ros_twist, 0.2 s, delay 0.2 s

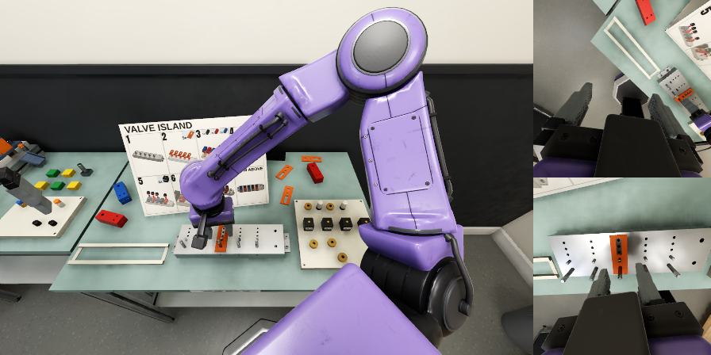R 397 -84 95, 0 0 -100, -44 -90 0, 44. L 513 225 295, 0 0 -100, 0 -100 0, 94. Base. Head -34 49. Camera 114 -44 606, 55 -37 -75, -56 -83 0

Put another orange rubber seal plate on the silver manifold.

right_twist: {linear: {x: -0.011, y: -0.082, z: 0.019}, angular: {x: 0.02, y: -0.01, z: 0.71}}
right_gripper: {position: 0.048}
left_twist: {linear: {x: 0.000, y: 0.000, z: 0.000}, angular: {x: 0.00, y: 0.00, z: 0.00}}
left_gripper: {position: 0.094}
cmd_vel: {linear: {x: 0.000, y: 0.000}, angular: {z: 0.00}}
head: {pan: 0.00, tilt: 0.00}
